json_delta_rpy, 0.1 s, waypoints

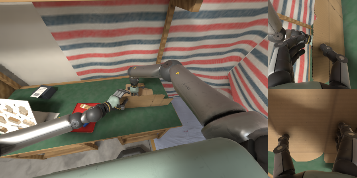R 630 -102 758, 0 0 -100, -100 1 0, 126, tips 0 -75 145, 23 74 147, 0 74 147, -23 74 147. L 487 -21 966, 59 -73 -35, -46 4 -89, 40, tips 0 30 145, 23 -28 147, 0 -28 147, -23 -28 147. Base. Head -10 50. Camera 129 -12 1467, 63 -11 -77, -17 -99 0

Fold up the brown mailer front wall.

{"right": {"position": {"x": -0.3, "y": -0.2, "z": -5.2}, "rotation": {"roll": 0.0, "pitch": -0.4, "yaw": -0.5}, "thumb": {"thumb_x": 0.0, "thumb_y": 1.0, "thumb_z": 1.0}, "index": {"index_x": 0.0, "index_y": -2.2, "index_z": 1.0}, "middle": {"middle_x": 0.0, "middle_y": -3.3, "middle_z": 1.1}, "ring": {"ring_x": 0.0, "ring_y": -2.3, "ring_z": 1.0}}, "left": {"position": {"x": -7.0, "y": 0.2, "z": -1.7}, "rotation": {"roll": 0.0, "pitch": 0.4, "yaw": 0.0}, "grip": 0.31, "thumb": {"thumb_x": 0.0, "thumb_y": -0.4, "thumb_z": 0.1}, "index": {"index_x": 0.0, "index_y": -0.3, "index_z": 0.1}, "middle": {"middle_x": 0.0, "middle_y": -0.3, "middle_z": 0.1}, "ring": {"ring_x": 0.0, "ring_y": -0.3, "ring_z": 0.1}}, "base": {"forward": -0.3, "left": 0.0, "turn_left": 0.0}, "head": {"pan": -0.5, "tilt": 0.1}}
